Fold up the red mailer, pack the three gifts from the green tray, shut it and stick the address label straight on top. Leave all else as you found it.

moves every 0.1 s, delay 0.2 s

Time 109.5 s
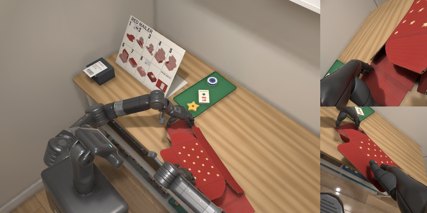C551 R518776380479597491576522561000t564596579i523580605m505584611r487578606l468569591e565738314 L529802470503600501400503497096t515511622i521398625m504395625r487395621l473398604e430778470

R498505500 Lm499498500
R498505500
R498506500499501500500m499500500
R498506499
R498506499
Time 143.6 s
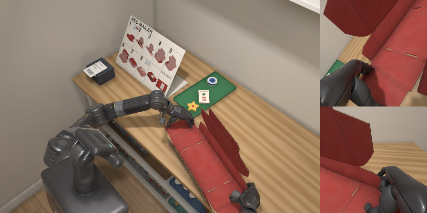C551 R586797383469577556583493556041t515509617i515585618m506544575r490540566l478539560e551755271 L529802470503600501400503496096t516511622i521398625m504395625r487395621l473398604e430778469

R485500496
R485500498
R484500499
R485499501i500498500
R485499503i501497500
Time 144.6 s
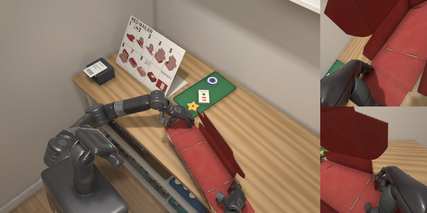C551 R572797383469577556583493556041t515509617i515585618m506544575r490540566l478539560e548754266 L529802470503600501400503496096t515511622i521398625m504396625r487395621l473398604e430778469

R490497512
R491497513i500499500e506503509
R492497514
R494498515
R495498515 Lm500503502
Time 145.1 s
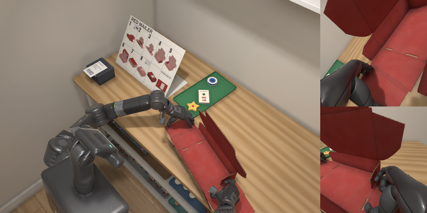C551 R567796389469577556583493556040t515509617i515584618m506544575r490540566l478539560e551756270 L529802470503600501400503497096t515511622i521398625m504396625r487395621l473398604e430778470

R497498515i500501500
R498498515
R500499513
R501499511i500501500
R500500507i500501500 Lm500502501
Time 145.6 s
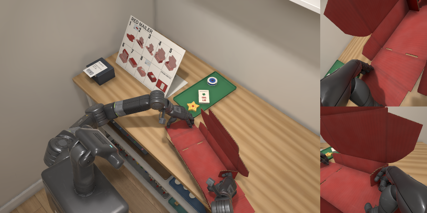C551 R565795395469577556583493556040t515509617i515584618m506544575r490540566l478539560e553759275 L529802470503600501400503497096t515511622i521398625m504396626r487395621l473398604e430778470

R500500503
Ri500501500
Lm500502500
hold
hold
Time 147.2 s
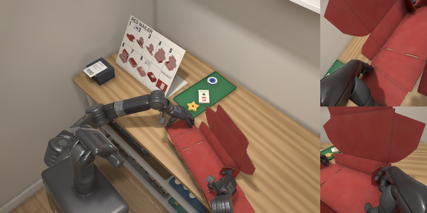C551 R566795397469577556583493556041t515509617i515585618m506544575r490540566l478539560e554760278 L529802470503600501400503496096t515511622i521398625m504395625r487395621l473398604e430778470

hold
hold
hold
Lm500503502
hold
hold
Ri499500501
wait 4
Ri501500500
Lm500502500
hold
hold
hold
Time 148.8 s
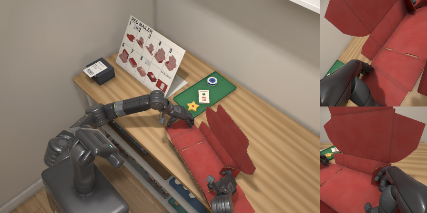C551 R566795397469577556583493556040t515509617i515585618m506544575r490540566l478539560e554760278 L529802470503600501400503496096t515511622i521398625m504396625r487395621l473398604e430778470

Ri500500499
hold
hold
hold
hold
hold
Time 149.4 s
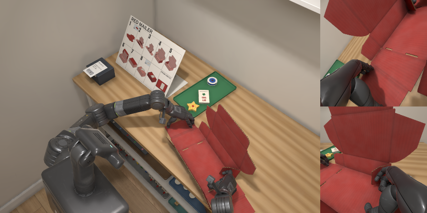C551 R566795397469577556583493556040t515509617i515585617m506544575r490540566l478539560e554760278 L529802470503600501400503496096t515511622i521398625m504395625r487395621l473398604e430778470

Ri500501501 Lm500503501
Lm500503502
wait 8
Ri500500499
hold
hold
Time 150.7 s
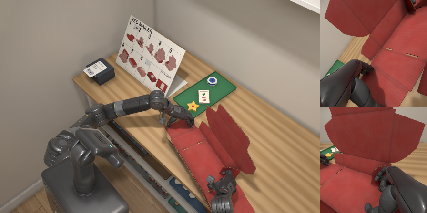C551 R566795397469577556583493556041t515509617i515585618m506544575r490540566l478539560e554760278 L529802470503600501400503496096t516511622i521398625m504396626r487395621l473398604e430778470

Lm500502500
Ri500501500
hold
hold
Ri500501501
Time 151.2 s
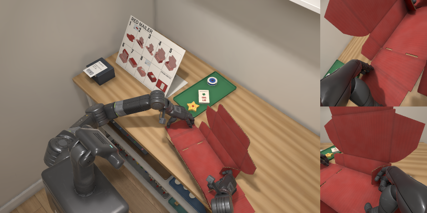C551 R566795397469577556583493556040t515509617i515585617m506544575r490540566l478539560e554760278 L529802470503600501400503496096t516511622i521398625m504396625r487395621l473398604e430778470

hold
hold
hold
Lm500503501
Lm500503502
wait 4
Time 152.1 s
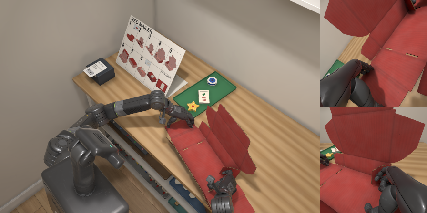C551 R566795397469577556583493556041t515509617i515586618m506544575r490540566l478539560e554760278 L529802470503600501400503496096t516511622i521398625m504396625r487395621l473398604e430778470

hold
Ri500500499
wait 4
Ri500500501
hold
hold
R500500497
R500501490 Lm499502500
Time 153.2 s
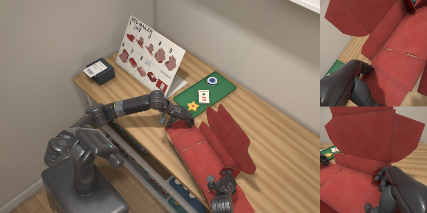C551 R566795397469577556583493556040t515509617i515585618m506544575r490540566l478539560e554760278 L529802470503600501400503496096t516511622i521398625m504396626r487395621l473398604e430778470

R502501483
R504502479
R508502478
R511502480
R512501481500501501500
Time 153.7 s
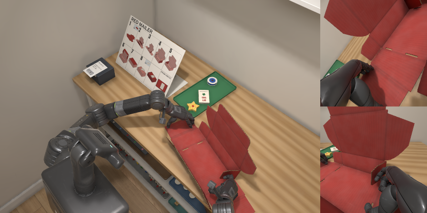C551 R567796390469577556583493556040t515509617i515585618m506544575r490540566l478539560e550756270 L529802470502600501400502497096t515511622i521398625m504395625r487395621l473398604e430778470

R509501479500502501500 Lm500503501
R505500477500502500500 Lm500503502
R502500476500503500500
R500499476500503500500
R500497476500504500500
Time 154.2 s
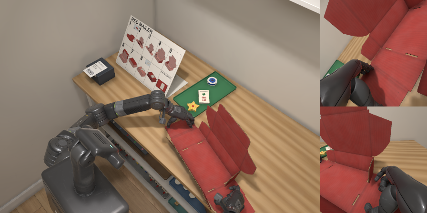C551 R572797378470576557584493553040t515509617i515585618m506544575r490540566l478539560e545749261 L529802470503600501400503497096t515511622i521398625m504396625r487395621l473398604e430778470

R496497478500504500500
R491497481500503500500
R485498485
R480499489
R478500496 Lm501502501
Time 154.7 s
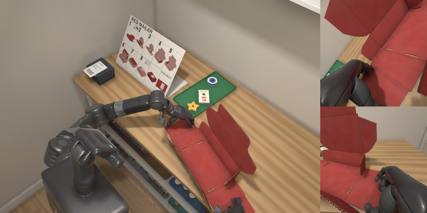C551 R569795366474576559587493548040t515509617i515585618m506544575r490540566l478539560e537741253 L529802470503600501400503497096t515511622i521398625m504396625r487395621l473398604e430778470

R478500502
R480501509
R483501515
R489502519
R495503517
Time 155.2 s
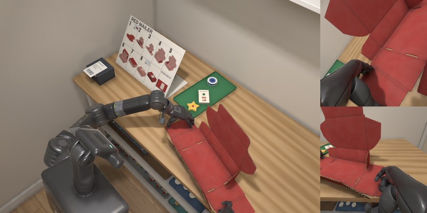C551 R560796365474576559587493548040t515509617i515585618m506544575r490540566l478539560e535739252 L529802470503600501400503496096t516511622i521398625m504395626r487395621l473398604e430778470

R499502512
Lm500503500
hold
hold
R500500501 Lm500503501
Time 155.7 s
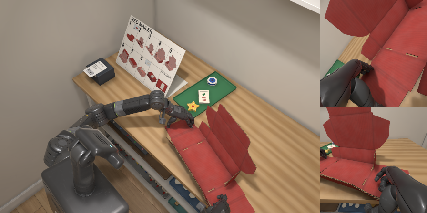C551 R557797372473576559587493548040t515509617i515585618m506544575r490540566l478539560e540744256 L529802470503600501400503496096t516511622i521398625m504395625r487395621l473398604e430778470

hold
hold
hold
hold
hold
Lm500504502
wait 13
Lm500504501
hold
hold
hold
hold
hold
hold
hold
hold
Lm500504500
hold
hold
hold
hold
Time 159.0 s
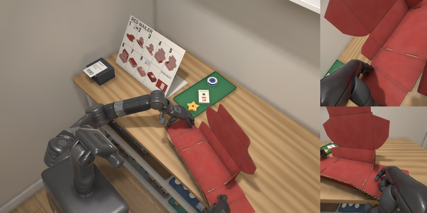C551 R557797372473576559587493548040t515509617i515585618m506544575r490540566l478539560e540744256 L529802470502600501400502496096t516511622i521398625m504395625r487395621l473398604e430778470

hold
Lm500504502
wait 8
R503499501500501500500
R507497501500502499500
R511496501500504498500
R512495502501505498500
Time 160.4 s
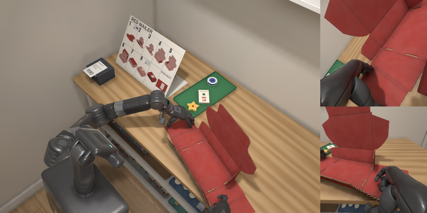C551 R558796372474576559588493547040t515509617i515585618m506544575r490540566l478539560e540744256 L529802470503600501400503496096t516511622i521398625m504396625r487395621l473398604e430778470

R513495502501507497500
R513495502502509496500
R512495504502510496500 Lm501504501
R512496505502511496500
R512497505502511495500
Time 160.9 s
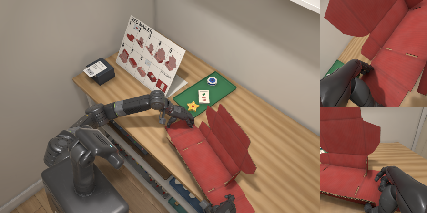C551 R565794372487576564593487535041t515508617i515585618m506544575r490540566l478539560e541745257 L529802470503600501400503496096t516511622i521398625m504396625r487395621l473398604e430778470

R512497505502512494500t500500499
R511497508502512494500
R510497510502511494500
R507497512502508496500t501501500
R505496514501504498500e510509515
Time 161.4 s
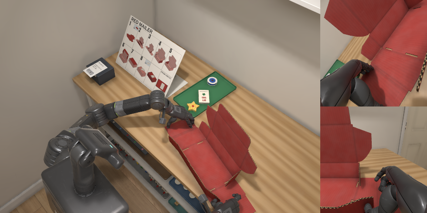C551 R572792375508573567596476514042t514507617i515585618m506544575r490540566l478539560e545751262 L529802470503600501400503496096t516511622i521398625m504396625r487395621l473398604e430778470

R504496515 Lm500504502
R502497516500499500500t501501500
R501498516499496501500
R500498516499494502500t501501500
R498499516499492503500
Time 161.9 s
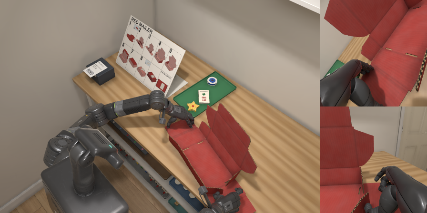C551 R574791382510573568596475513041t515508617i515585618m506544575r490540566l478539560e549755268 L529802470503600501400503496096t516511622i521398625m504396626r487395621l473398604e430778470

R497500516499491503500
R496500516498490503500t502500500
R495501516498490504500 Lm501504500
R494501515499490504500
R493501514499490503500 Lm501503500
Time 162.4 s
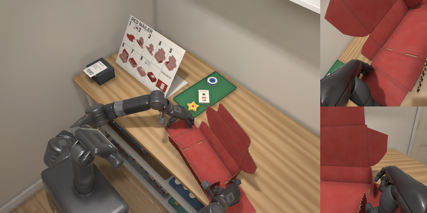C551 R573791389496575566594480528040t515509617i515585618m506544575r490540566l478539560e551755271 L529802470503600501400503496096t516511622i521398625m504396626r487395621l473398604e430778470

R491501513498491502500
R490501513498492502500
R489502512498494502500t500499500
R489502511499496502500
R490502508499497502500i500500499
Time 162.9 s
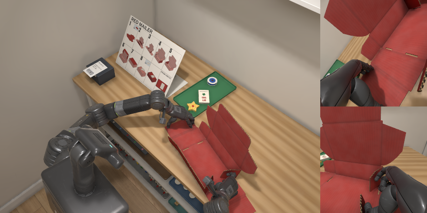C551 R568792396481576562589486544040t516509617i515585618m506544575r490540566l478539560e554756277 L529802470502600501400503496096t516511622i521398625m504396625r487395621l473398604e430778470

R492502506499498502500 Lm500504502
R495501504
Re502497502
Lt501494501
Rt500499500
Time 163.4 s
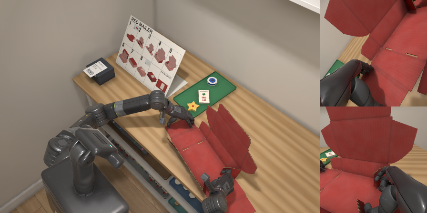C551 R564793399477576561588489546041t515508617i515585617m506544575r490540566l478539560e555756279 L529802470503600501400503496096t516511622i521398625m504396625r487395621l473398604e430778470

Ri501500501
hold
Lm501504501
hold
hold
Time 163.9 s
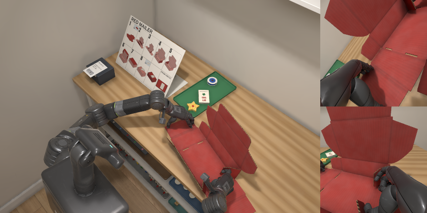C551 R564793399477576561588489546041t515508617i516585618m506544575r490540566l478539560e555756279 L529802470503600501400503496096t516511622i521398625m504395625r487395621l473398604e430778470

hold
Rt499500501
Ri499500500
hold
Lm500504501
Ri500501500
hold
Rt500500499
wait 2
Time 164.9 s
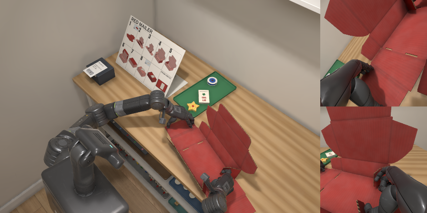C551 R564793399477576561588489546041t515508618i515585618m506544575r490540566l478539560e555756279 L529802470503600501400503496096t516511622i521398625m504395625r487395621l473398604e430778470

hold
Rt501499500 Lt500494502
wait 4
Rt501500500 Lt501494501m501503501
Lt500495501
hold
hold
hold
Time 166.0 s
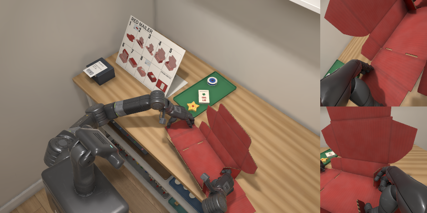C551 R564793398477576561588489546041t515509617i515585618m506544575r490540566l478539560e555756279 L529802470503600501400503496096t516511623i521398625m504396625r487395621l473398604e430778470

Rt501499501
hold
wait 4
Rt500500499 Lm501503501
hold
Ri501501499
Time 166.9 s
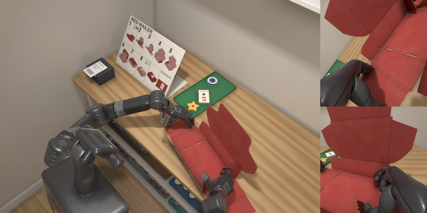C551 R564793398477576561588489546041t515508617i515585618m506544575r490540566l478539560e555756279 L529802470503600501400503496096t516511623i521398625m504396625r487395621l473398604e430778470

hold
hold
hold
hold
Ri499500501
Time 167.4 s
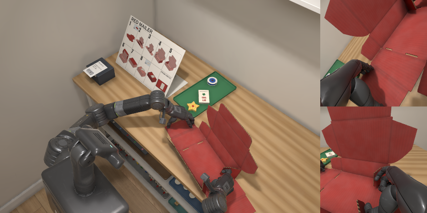C551 R564793398477576561588489546041t515509617i515586618m506544575r490540566l478539560e555756279 L529802470503600501400503496096t516511623i521398625m504396625r487395621l473398604e430778470

hold
Ri499499501
Rt500499501
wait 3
Ri501500500
hold
hold
Lt499495501
Rt500500499
hold
hold
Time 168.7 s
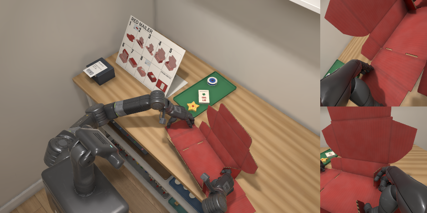C551 R564793398477576561588489546041t515508617i515585618m506544575r490540566l478539560e555756279 L529802470503600501400503496096t516511623i521398625m504396625r487395621l473398604e430778470

Rt500499500i500501500
hold
hold
hold
R500500500
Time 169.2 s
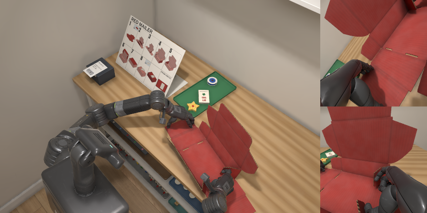C551 R564793398477576561588489546041t515508617i515585618m506544575r490540566l478539560e555756279 L529802470503600501400503496096t516511623i521398625m504396625r487395621l473398604e430778470

R503500496
R506499492
R508499487i499501499
R510499483
R511499482499500500500 Lm501502502
R511498482499499500500i500500501
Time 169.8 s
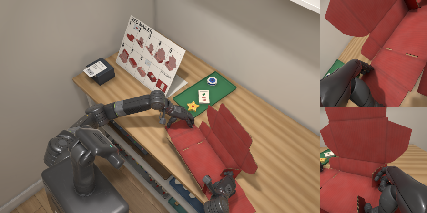C551 R567793395477576561588489546041t515508617i515585618m506544575r490540566l478539560e554755276 L529802470503600501400503496096t516511623i521398625m504396625r487395621l473398604e430778470

R510497482499498499500
R510497482498498499500t500501500
R508498484498498499500 Lt499495501
R507498488
R504499494499499499500 Lm501502501
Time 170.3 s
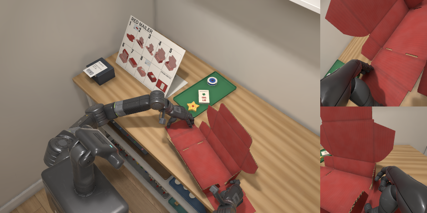C551 R573792384477578559587489548041t515508617i515586618m506544575r490540566l478539560e549749266 L529801470503600501400503496096t516511623i521398625m504396626r487395621l473398604e430778470

Lm501502500
hold
hold
hold
hold
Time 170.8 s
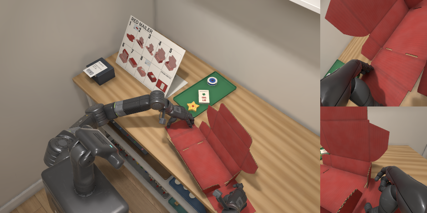C551 R574792381477578558586489550041t515509617i515586618m506544575r490540566l478539560e548749265 L529802470503600501400503496096t516511623i521398625m504396625r487395621l473398604e430778470

R499500502
Lt499494501
R499500501
hold
Lm502503501
hold
Lt498495501
hold
Lm501503501
L498506499t498494501
L499498498499501500500
L499490498
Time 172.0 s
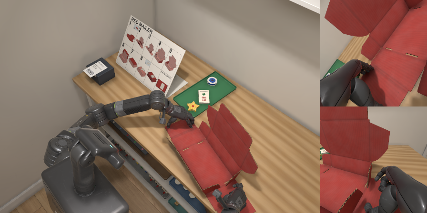C551 R574792381477578558586489550041t515509617i515586618m506544575r490540566l478539560e548749265 L529802470503600501400503495096t515511622i521398625m504395625r487395621l473398604e430778470

L500483498499502499500
L499485499t501502501m499499500
L499493499t501504500m499498499
Lt501504500
Lt501503500
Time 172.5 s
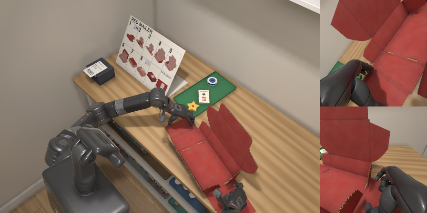C551 R574792382477578558586489550041t515509617i515586618m506544575r490540566l478539560e548749265 L530797469503600499400503497093t514506624i521398625m505398626r487395621l473398604e431777470

hold
hold
hold
L498500500
hold
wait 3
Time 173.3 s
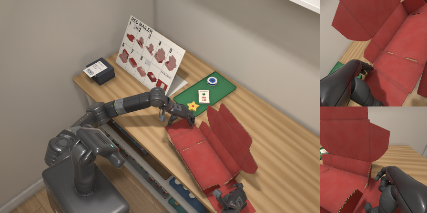C551 R574792382477578558586489550041t515509617i515586618m506544575r490540566l478539560e548749265 L530797469503600499400503497096t515511623i521398625m504396625r487395621l473398604e431776470

hold
Re499506500
hold
Re499510500
hold
Re498512500
Re498513500
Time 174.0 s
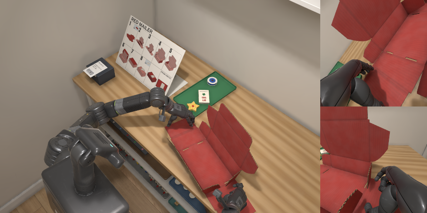C551 R574793382477579557586489550041t515509617i515586618m506544575r490540566l478539560e547752265 L529797469503600499400503497096t515511623i521398625m504396625r487395621l473398604e431777470

Re498514500
Re498514501
Re497515501
Re496517502
Re496520503
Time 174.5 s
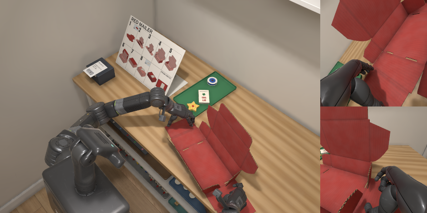C551 R574792382477578558586489550041t515509617i515586618m506544575r490540566l478539560e546757264 L530797470503600499400503497096t515511623i521398625m504396625r487395621l473398604e431777470

Re495523504
Re494527505
Re493529507
R499499500500499500500e493528507 L499498499t500494501i500502500m500504500r500504500l500503502
R500498497500496497500 L499494493501498499500t500488501i500507500m500509500r500509500l500508504
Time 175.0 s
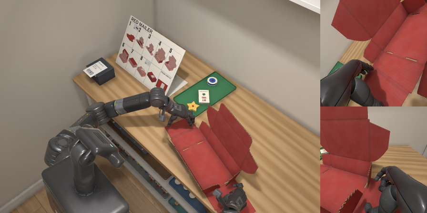C551 R574792382477578558586489550041t515509617i515586618m506544575r490540566l478539560e544768266 L530797469503600499400503497096t515511623i521398625m504396625r487395621l473398604e430776470

R501496494499493494500 L499490487501496497500t500486501i500509500m500513500r500512500l500510504
R501494490499490491500 L499485480501495496500t500488500m500512500r500512500l500509504
R501494488499487490500 L499483476501495496500t500490500i501508499m500512500r500512500l500509502
R502493488500486490500 L500481474501495496500t500489499i500510499m500512500r500512500l500511501
R502493488500486490500 L500481475500494496500t500488500i500511500m500512500r500512500l500513500
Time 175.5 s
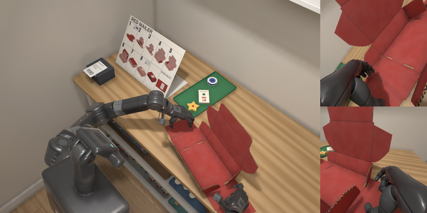C551 R575791378478582553576481562041t515509617i515586618m506544575r490540566l478539560e541768263 L530792462508600501401508491069t515494625i521409626m504412625r487411621l472410609e431777470

R501493488499486489500 L500481474500494495500t500489500i500512500m500512500r500512500l500511500
R501493488499486489500 L500481474501494495500t500492500i500511500m500505500r500505500l500505500
R501493488499486489500e497494495 L500481474501494495500t500498500i500505500m500505500r500505500l500503500
R502494488500486489500 L500481475501494496500t500498500i500504500l500501500
R501495488501486489500 L499484474501494496500t500493499i500504500m500503500
